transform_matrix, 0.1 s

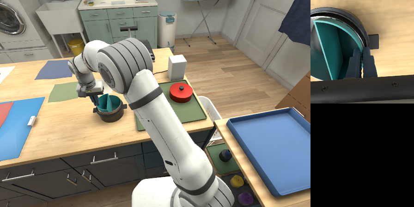R 537 398 96, 0 0 -100, -8 100 0, 3. Camera 3 142 645, 67 -7 -74, -10 -100 0
matrix: -0.997 -0.076 -0.002 0.537 -0.076 0.997 -0.001 0.398 0.002 -0.001 -1.000 0.096; gripper: 0.003

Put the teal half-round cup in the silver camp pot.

matrix: -0.997 -0.076 -0.001 0.537 -0.076 0.997 0.000 0.398 0.001 0.000 -1.000 0.096; gripper: 0.018
